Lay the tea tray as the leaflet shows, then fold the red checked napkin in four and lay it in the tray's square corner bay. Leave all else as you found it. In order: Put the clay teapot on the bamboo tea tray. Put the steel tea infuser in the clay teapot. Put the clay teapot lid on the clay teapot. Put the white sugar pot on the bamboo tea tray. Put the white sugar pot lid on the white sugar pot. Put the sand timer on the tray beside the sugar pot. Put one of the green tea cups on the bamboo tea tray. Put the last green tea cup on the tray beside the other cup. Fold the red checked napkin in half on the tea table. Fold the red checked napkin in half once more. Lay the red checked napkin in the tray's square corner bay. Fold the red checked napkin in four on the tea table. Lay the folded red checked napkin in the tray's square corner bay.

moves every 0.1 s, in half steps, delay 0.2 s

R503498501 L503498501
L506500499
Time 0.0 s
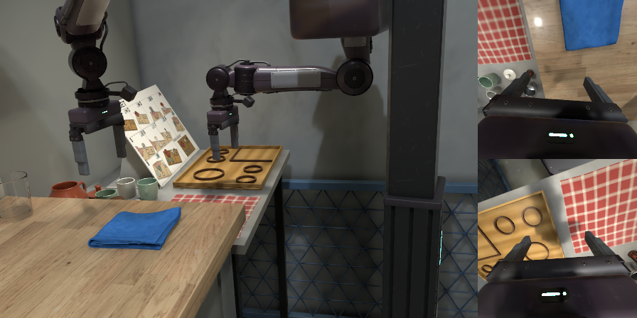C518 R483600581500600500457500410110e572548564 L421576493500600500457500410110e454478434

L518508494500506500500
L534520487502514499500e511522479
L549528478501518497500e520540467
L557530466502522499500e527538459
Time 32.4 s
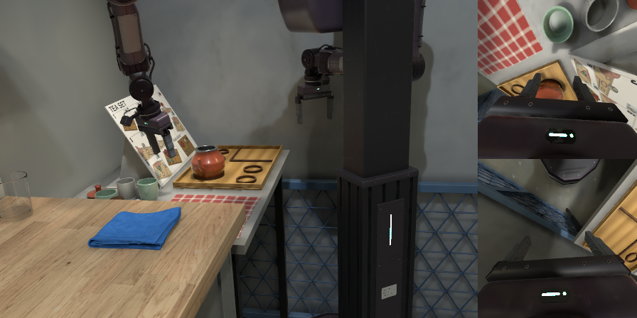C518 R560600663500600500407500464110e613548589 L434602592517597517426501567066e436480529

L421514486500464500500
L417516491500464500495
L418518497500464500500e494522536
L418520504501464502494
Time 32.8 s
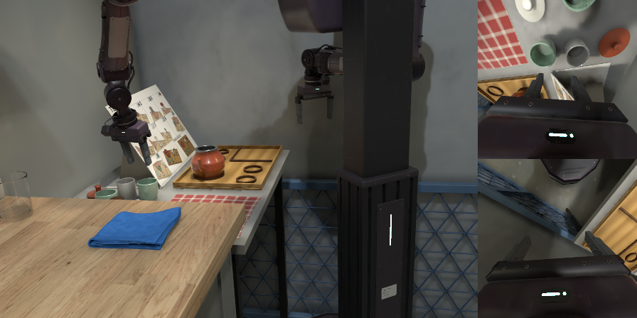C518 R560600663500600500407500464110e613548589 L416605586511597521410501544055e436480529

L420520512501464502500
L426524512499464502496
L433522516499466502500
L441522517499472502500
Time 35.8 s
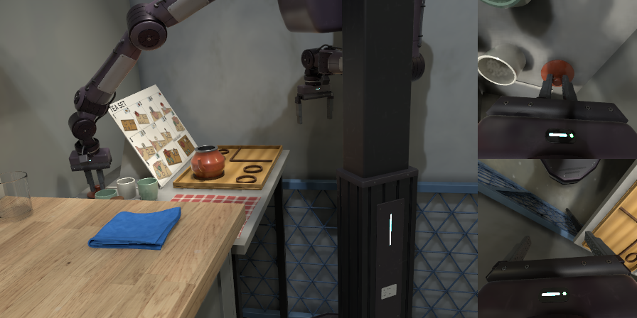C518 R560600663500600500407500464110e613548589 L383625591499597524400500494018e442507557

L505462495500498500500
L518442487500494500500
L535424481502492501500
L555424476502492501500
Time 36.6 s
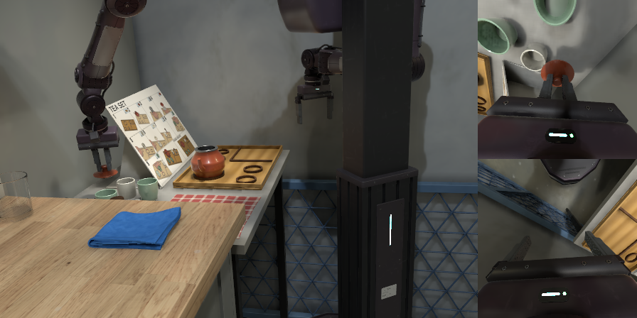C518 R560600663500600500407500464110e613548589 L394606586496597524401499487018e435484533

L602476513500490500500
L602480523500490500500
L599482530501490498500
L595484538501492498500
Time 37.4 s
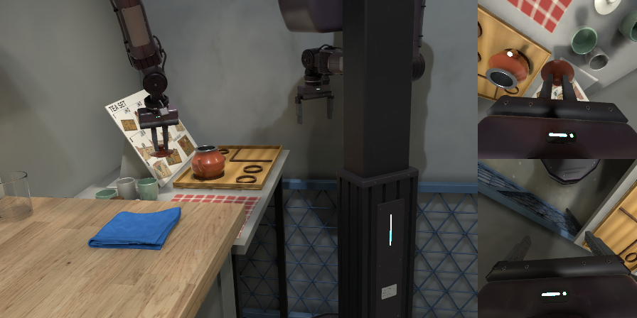C518 R560600663500600500407500464110e613548589 L437596595493597523404500472018e437476524

L579484564500490500500
L570484560500492500500e495538563
L561484555500492500500e496532563
L544488542
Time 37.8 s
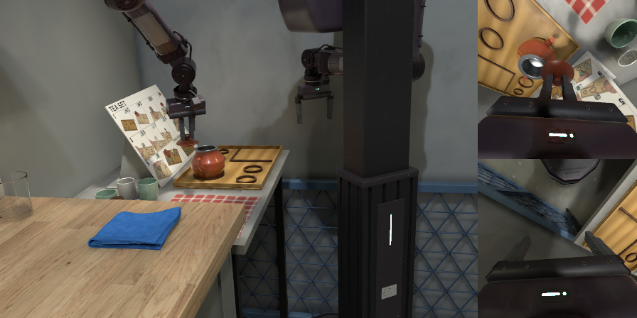C518 R560600663500600500407500464110e613548589 L455593609492597523407500464018e435485534

L529492523500498500500
L516494511
hold
hold
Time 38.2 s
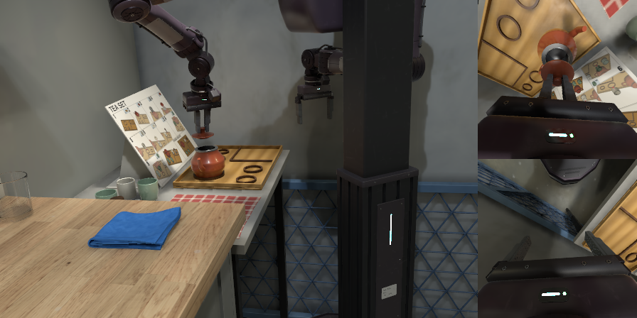C518 R561600663500600500407500464110e613548589 L464591618491597522408500461018e435490545

hold
hold
hold
L502500499500498500500
L502500499
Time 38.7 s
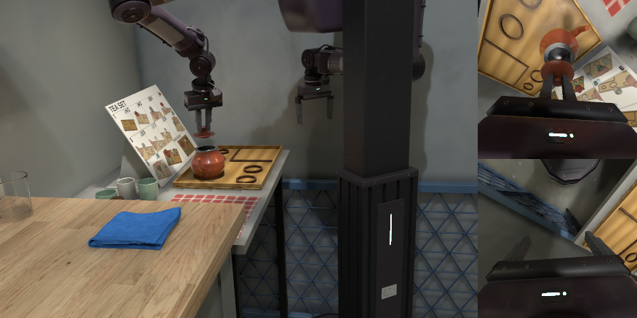C518 R560600663500600500407500464110e613548589 L465591619491597522408500461018e435490545

hold
hold
L505506491
L507514483
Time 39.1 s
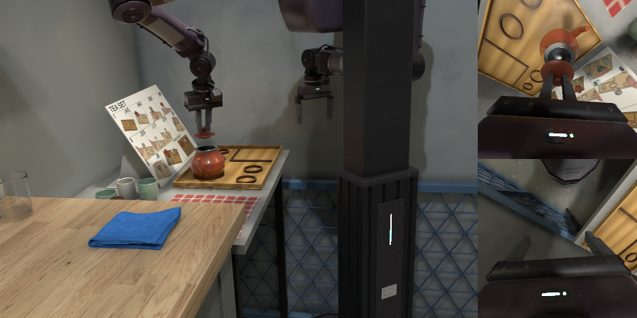C518 R560600663500600500407500464110e613548589 L465591619491597522408500460018e435490545

L507520481
L506524485
L505528491
L501526496
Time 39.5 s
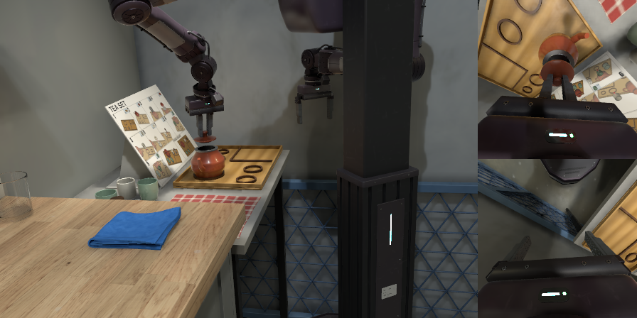C518 R560600663500600500407500464110e613548589 L466595616491597522408500460018e435491544

L502520499
L502516499502500501520
L502508499
hold
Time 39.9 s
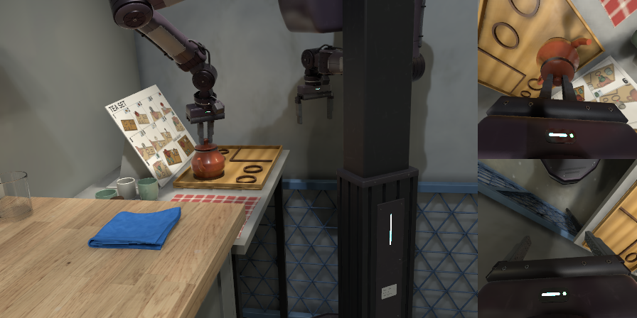C518 R560600663500600500407500464110e613548589 L466601615491597522408500460018e436493545

hold
hold
hold
hold
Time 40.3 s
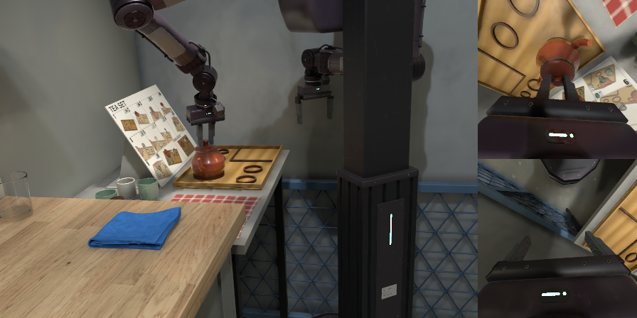C518 R560600663500600500407500464110e613548589 L466601615491597523408500460032e436494545

hold
L502496499
L502484499
L499468498500500500504
L478456490500496500500
L456454479500492500509
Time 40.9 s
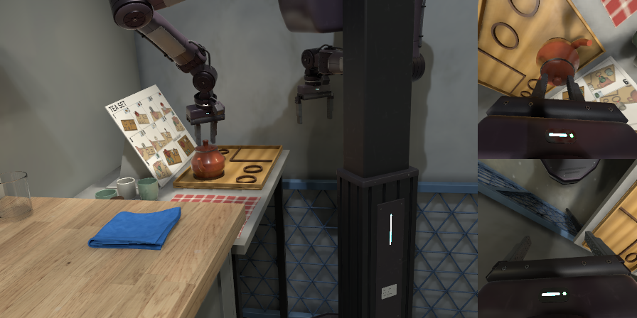C518 R560600663500600500407500464110e613548589 L466600615491597523408501460038e436493544

L438478464499490502500
L424504451500488500514
L420520446500486500500
L422522445500486500506
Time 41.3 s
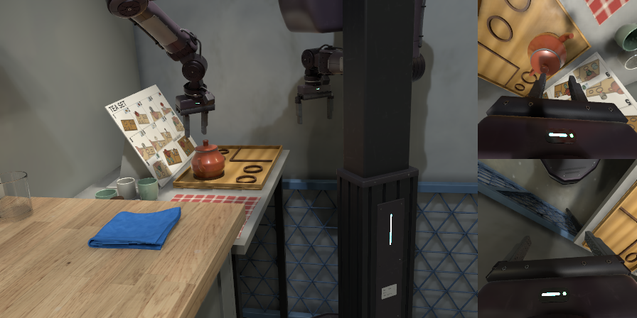C518 R561600663500600500407500464110e613548589 L457592611489597522411500455047e435486537

L427524444500488500500
L427526442500488500505
L427528444499486502500
L426528446499486502505
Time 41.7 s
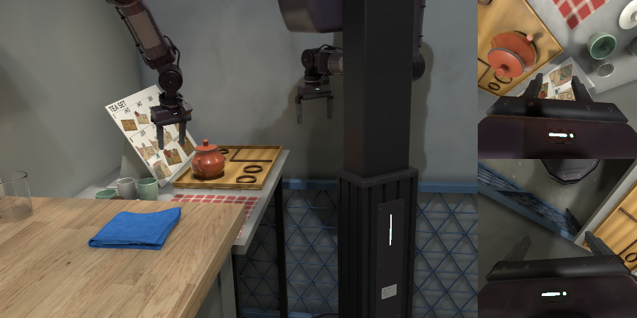C518 R560600663500600500407500464110e613548589 L439598598487597521416500446058e436480528

L421532455500486500500
L418534468500488500504
L427532486500488500500
L440526500501490502500
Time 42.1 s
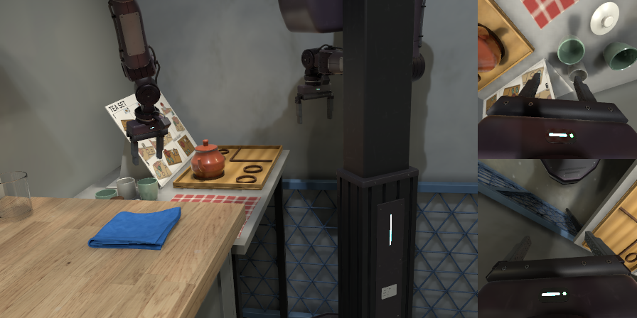C518 R561600663500600500407500464110e613548589 L421605587485597519422500438068e437479526

L459518505499494502500
L476510504500496500500
L491502502
hold
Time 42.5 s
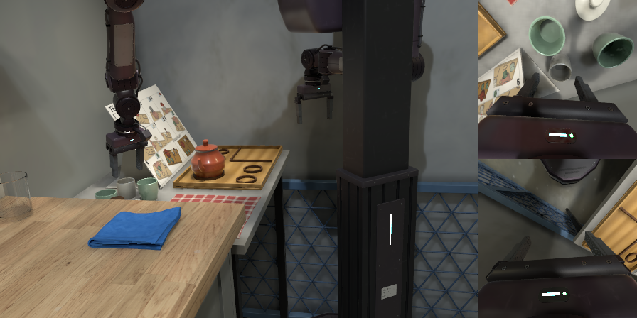C518 R560600663500600500407500464110e613548589 L407611586484597518426500432072e436484530

hold
hold
L501512498e498508514
L499530496
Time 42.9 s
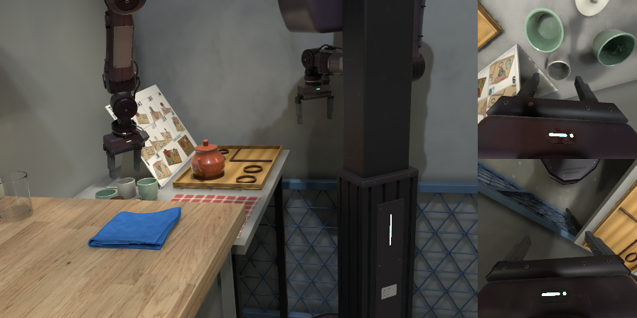C518 R561600663500600500407500464110e613548589 L406612586484597518427500432072e436485531

L501544498
L504552495
L502540499
L501524498
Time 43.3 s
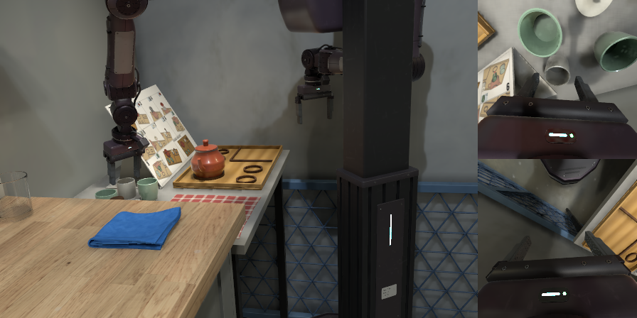C518 R560600663500600500407500464110e613548589 L406618586484597518427500432072e436488534

L502510499
hold
hold
L502496499500500500460
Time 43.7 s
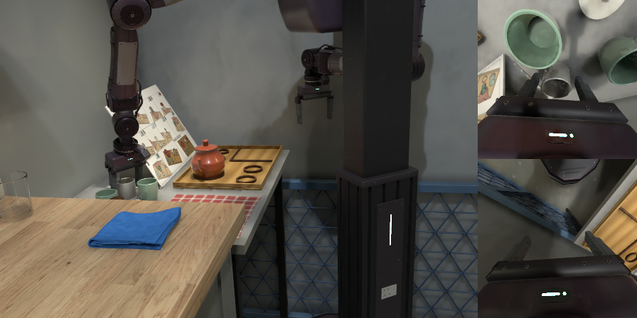C518 R560600663500600500407500464110e613548589 L406625586484597518427500432072e437493537

L500498500500500500460
L500498500499500502460
hold
hold
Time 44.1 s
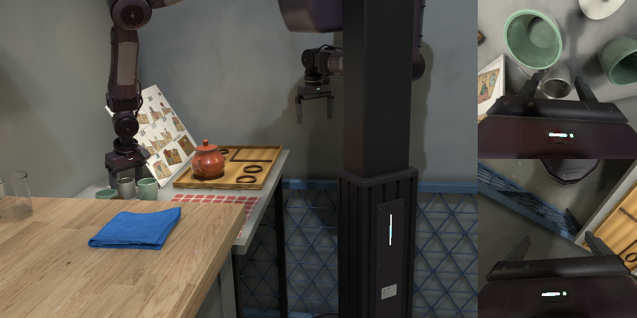C518 R560600663500600500407500464110e613548589 L405625586483597518427500432072e437493537

hold
hold
hold
L502498499500500500460
L502498499500500500490
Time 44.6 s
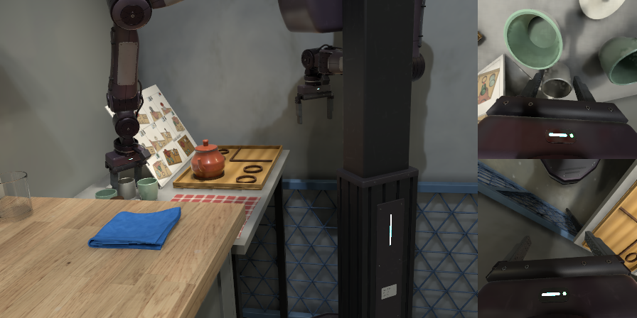C518 R560600663500600500407500464110e613548589 L405625586483597518427500432057e437493537

L502494499500500500490
L502480499500500500490
L504460499500502500500
L515432498500510500500
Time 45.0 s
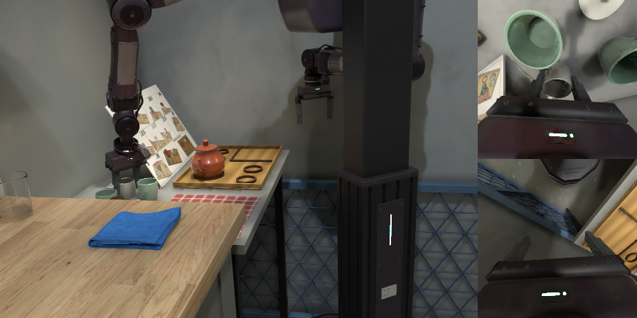C518 R560600663500600500407500464110e613548589 L405624586483597518427500432054e437493537

L526410497502518501500
L545410502500522500500
L565420512500522500500
L576442534500522500500
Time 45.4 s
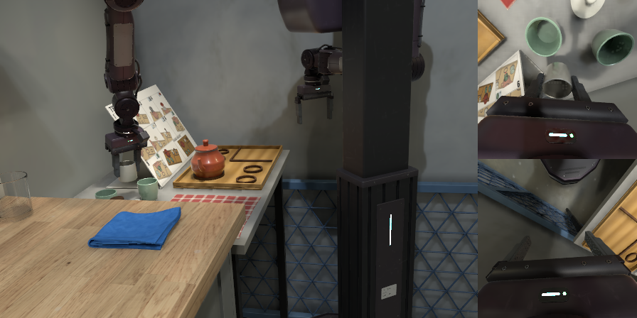C518 R560600663500600500407500464110e613548589 L409609585484597519421499439054e436483529

L580464556501522498500
L577482572499524498500
L571494580500524500500
L565502585500522500500
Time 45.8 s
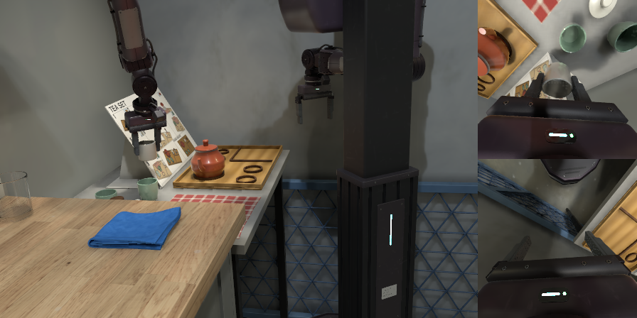C518 R561600663500600500407500464110e613548589 L425598595489597522411500453054e437477525

L561506586500522500500e493542562
L558508587500522500500e496542574
L556512589500522500500
L554516588499522502500
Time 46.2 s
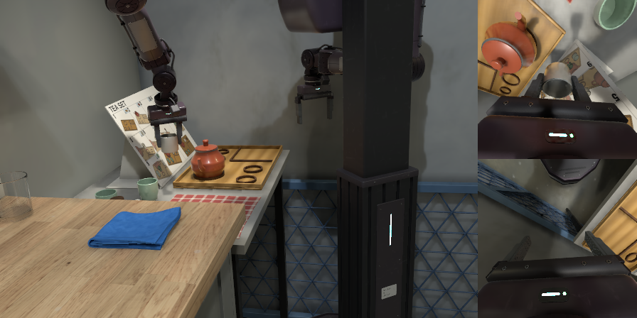C518 R560600663500600500407500464110e613548589 L439599614493597523405500470054e435485536

L553518590501522502500
L554522588500522500500
L554522586500522500500
L557524585502522501500e533532588
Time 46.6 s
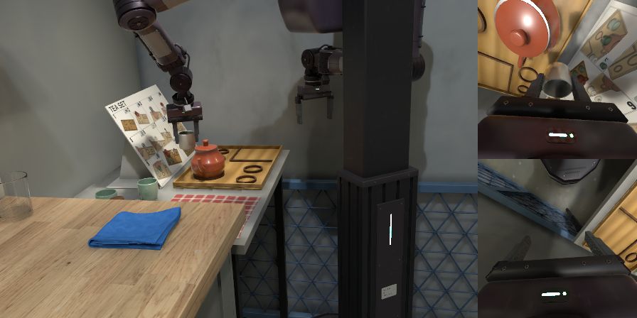C518 R560600663500600500407500464110e613548589 L450603634496597524401499487054e436495553

L559528579502520501500
L558528566500520500500
L556528551500518500500
L541520532502512501500
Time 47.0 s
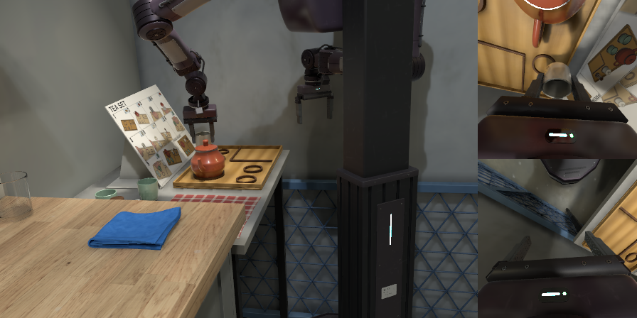C518 R560600663500600500407500464110e613547589 L463610653501597524400500503054e443503572

L527512516500506500500
L513504506
hold
hold
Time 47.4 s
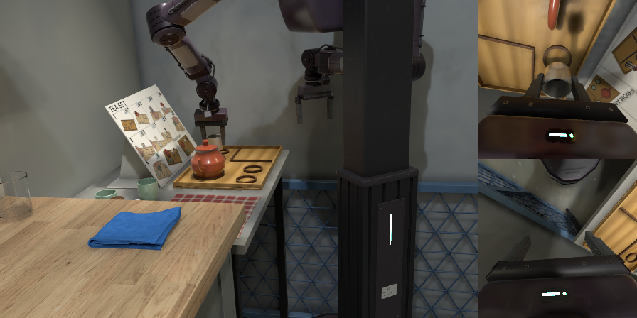C518 R561600663500600500407500464110e613547589 L470614660503597524401500511054e450507581

hold
hold
L501496498
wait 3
L501508488
L502518478
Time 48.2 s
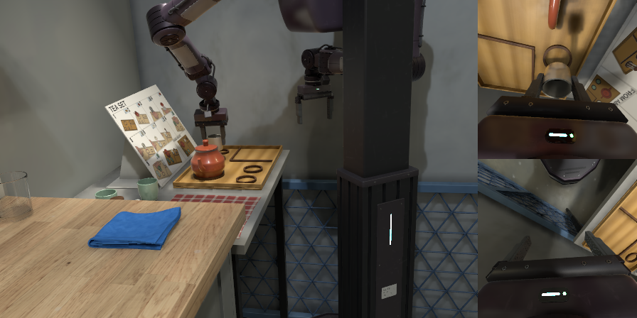C518 R561600663500600500407500464110e613547589 L470614660503597524401500511054e450507581

L504524480
L503526488
L502526492
L501520496501500502520
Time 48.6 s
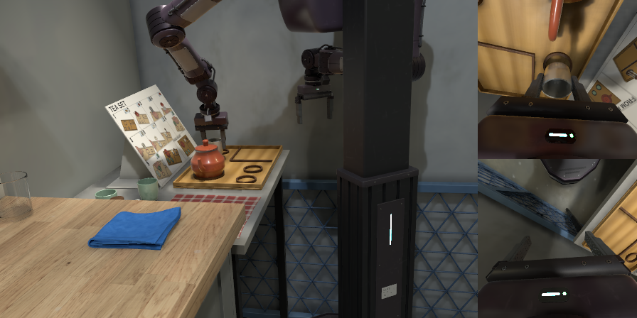C518 R561600663500600500407500464110e613547589 L470618657503597524401500511054e450509580

L502510499
L502502499500500500500
L501498498
hold
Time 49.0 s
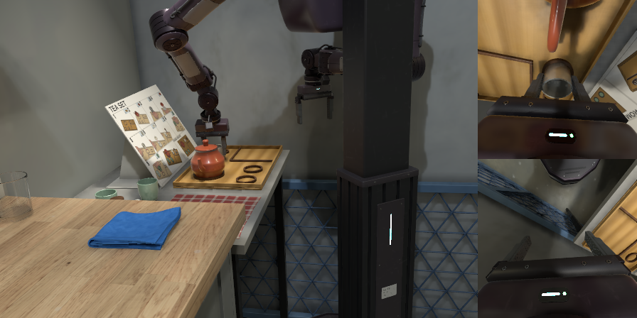C518 R561600663500600500407500464110e613547589 L470623656502597524401499511054e452511580

hold
L502496499
L502482499
L501462498500502500500e485480500
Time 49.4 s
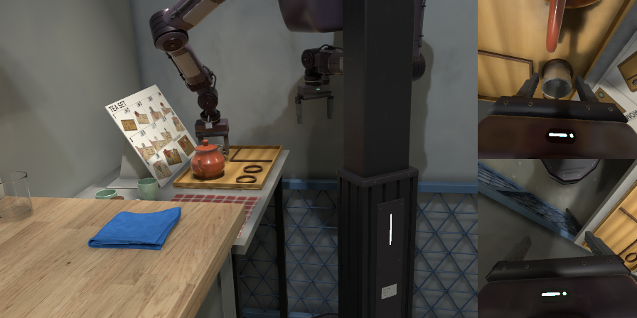C518 R561600663500600500407500464110e613547589 L470623656502597524401500511074e452511580

L490440493499504502500e475466493
L477424485498508501495e468458482
L454438466496514501500
L434462446495520503492
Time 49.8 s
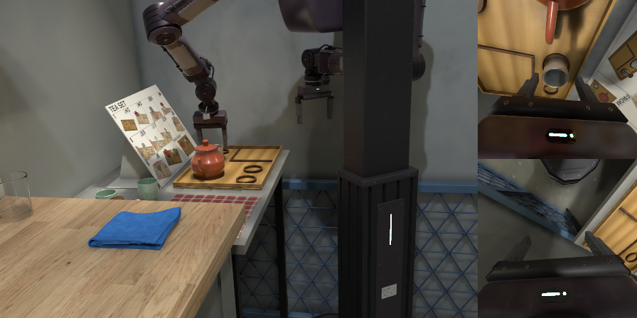C518 R561600663500600500407500464110e613548589 L469613655502597524401499514074e448507578

L428476432495522503500
L430482426495522503494
L436488419495522505500
L445490416495522505497
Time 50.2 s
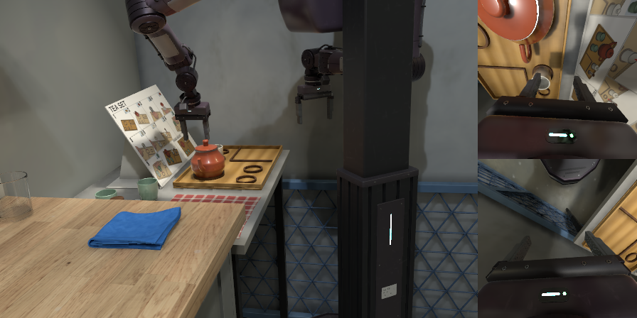C518 R560600663500600500407500464110e613548589 L454605643504598520404498528062e440498568

L450492411493520502500
L454494406493520502496
L459496403495522505500
L463496402495522505497
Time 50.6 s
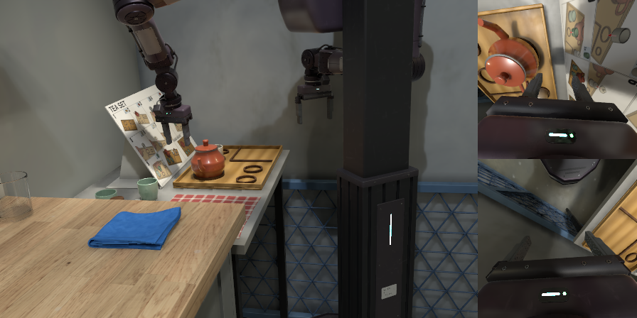C518 R560600663500600500407500464110e613548589 L441603624504599515410497544055e436492554

L468498401495522503500
L472502401495522503496
L474506401495520503500
L477510400495520505497
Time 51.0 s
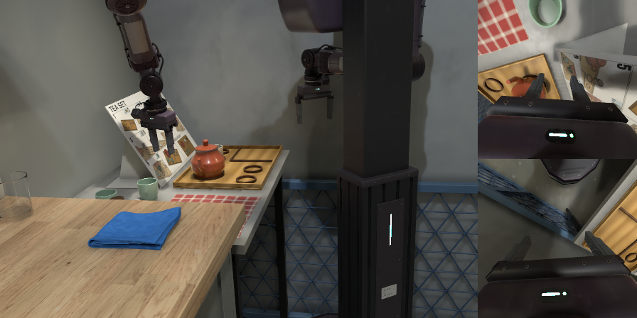C518 R560600663500600500407500464110e613548589 L433603602504599510419497559048e434485540

L477514398495522505500
L478518400495522503497
L478524402495520503500
L477528406495520505497
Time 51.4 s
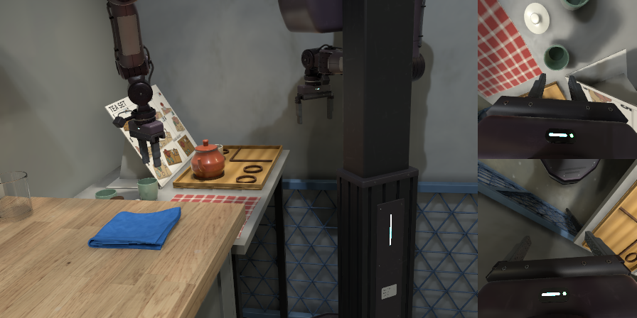C518 R560600663500600500407500464110e613548589 L427606580502600506430497571042e436480529

L477532419495520503500
L479532434495516503500
L484524454497510503500
L491514474499506502500
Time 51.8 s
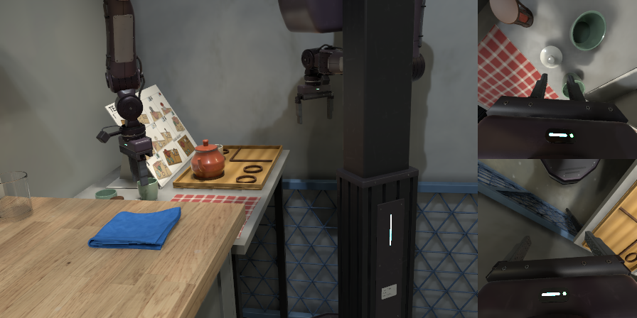C518 R560600663500600500407500464110e613548589 L422613560501600501442499581039e437478524

L498506487500504500500
hold
hold
hold
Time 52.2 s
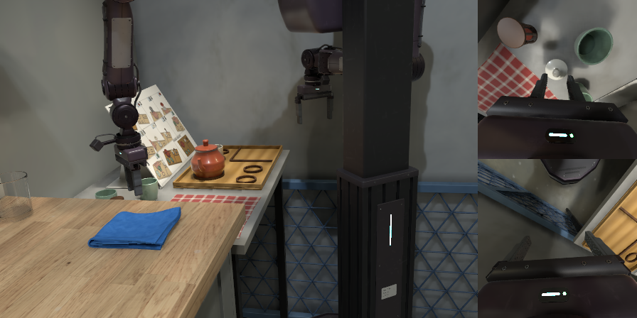C518 R560600663500600500407500464110e613548589 L420616555500600501446500584039e437479525

hold
hold
L504498501
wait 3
L503520497
L503540497
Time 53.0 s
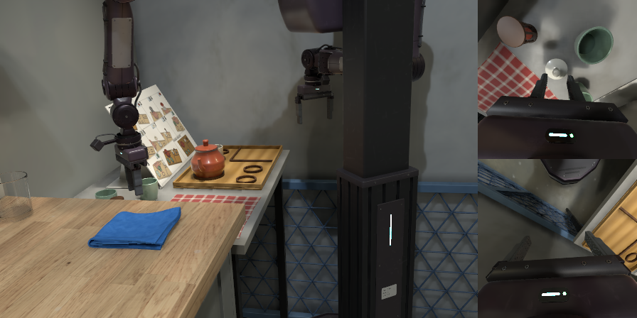C518 R560600663500600500407500464110e613548589 L420616556500600501445500584039e437479525

L502540499
L501530498499500502500e496522528
L501516498
hold
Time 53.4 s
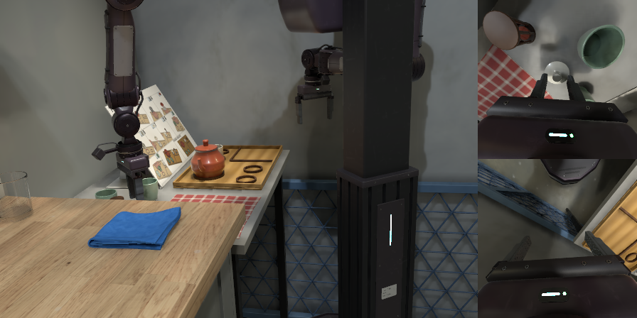C518 R560600663500600500407500464110e613548589 L420623555500600501445500584039e436484529

hold
L503498497500500500461
hold
hold
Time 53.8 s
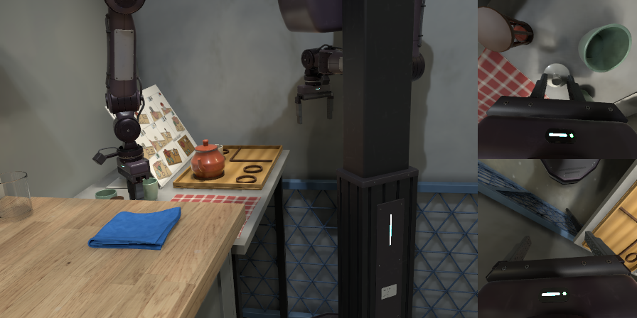C518 R560600663500600500407500464110e613547589 L420625555500600500445499584039e436485531

hold
hold
hold
hold
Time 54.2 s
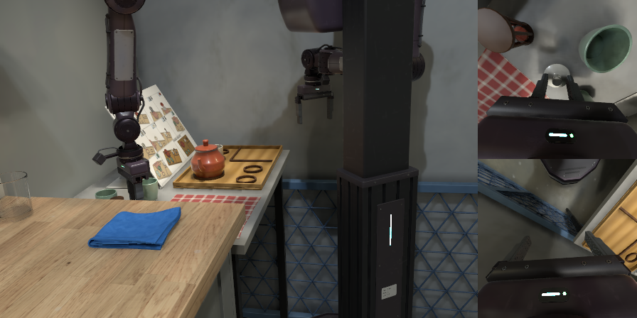C518 R560600663500600500407500464110e613547589 L420625555500600500445500584036e436485531

hold
L502496499
L504482499
L503462503500502500500
L507436512500508500500
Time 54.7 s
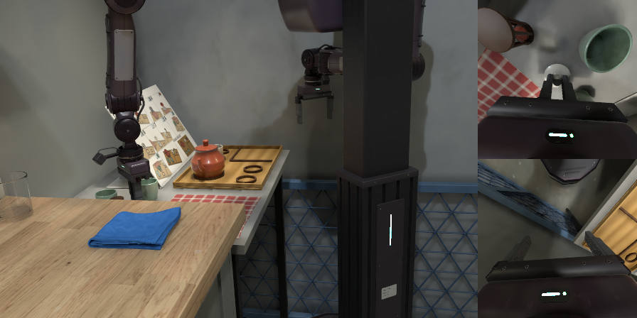C518 R560600663500600500407500464110e613547589 L420625555500600500445500584017e436485531

L515418527500512500500
L524422548500514500500
L532438571500516500500
L536454585498518499500
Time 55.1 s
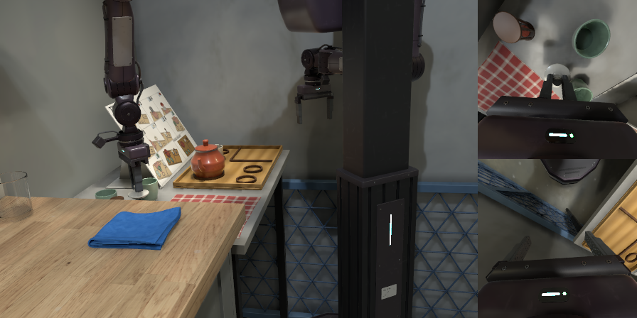C518 R560600663500600500407500464110e613547589 L421615557500600500449500586017e437477524

L538466592498516499500
L538476592500516500500
L540480593500516500500
L543482591500516500500
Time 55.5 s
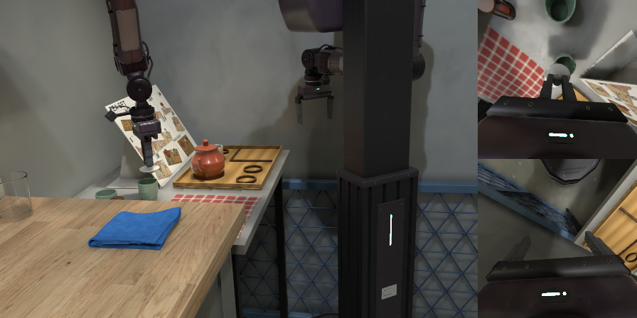C518 R561600663500600500407500464110e613547589 L429602576500600500461500592017e436477526

L543484591500516500500
L542488593500516500500
L544490594500516500500e498524580
L545490592499516502500
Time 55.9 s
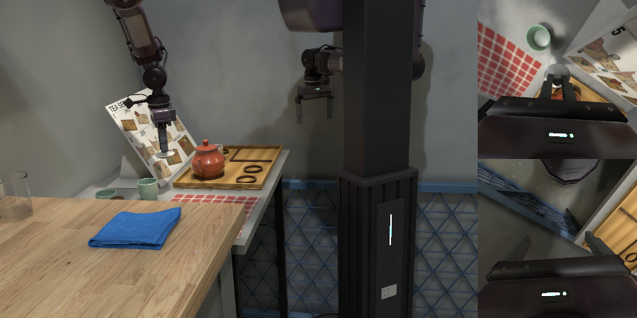C518 R560600663500600500407500464110e613547589 L437598597500600500473500596017e434483538

L547490592499516502500
L549494591500516500500
L552496588502516501500
L554498588502516501500
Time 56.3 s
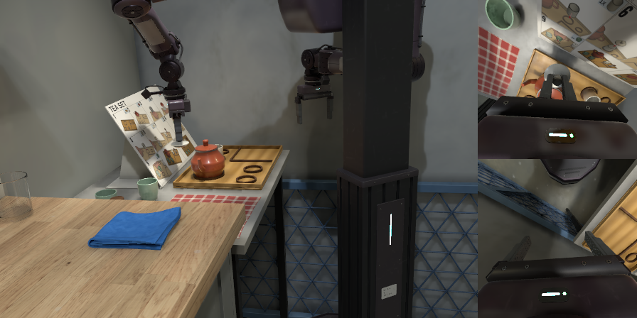C518 R560600663500600500407500464110e613548589 L446596618500600499485501599017e435488556

L557504585500516500500
L562510582500516500500
L564514576500516500500e548514586
L560516565502514501500
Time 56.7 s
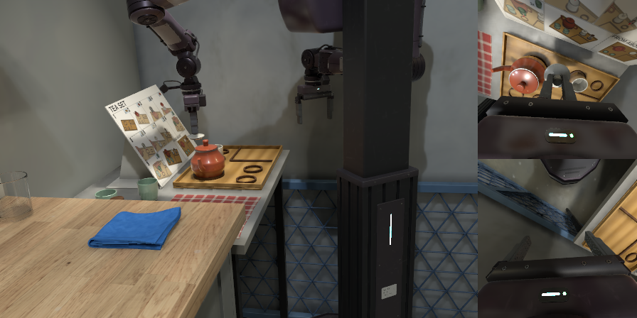C518 R560600663500600500407500464110e613548589 L458597638500600500498500600017e441493575

L554518553502512501500
L539516532500510500500
L524510517
L511504505502502501500
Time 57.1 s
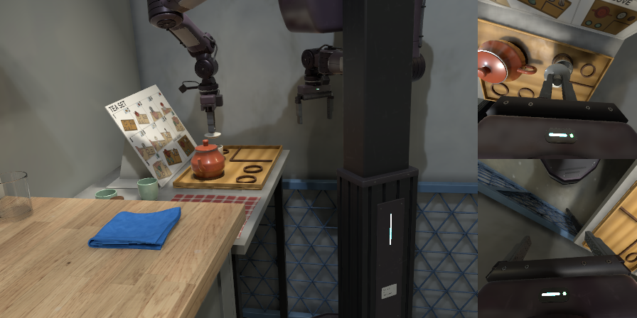C518 R561600663500600500407500464110e613548589 L471601653500600500509500600017e451497591

L504500499
hold
hold
L492508500
